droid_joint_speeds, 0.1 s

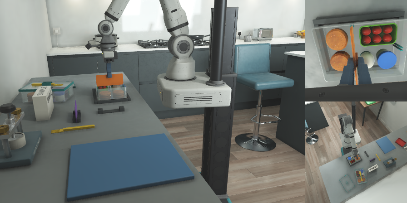R joints -3 12 135 -1 33 -7, 415 13 111, 0 -1 -100, 18 -98 1, 7. Torso joints 552. Base. Camera 291 1267 383, -7 -95 -32, -100 7 -2

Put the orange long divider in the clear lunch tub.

[0.01, 0.03, 0.01, 0.00, -0.04, -0.01, 0.96, 0.000, 0.000, 0.000, 0.00]
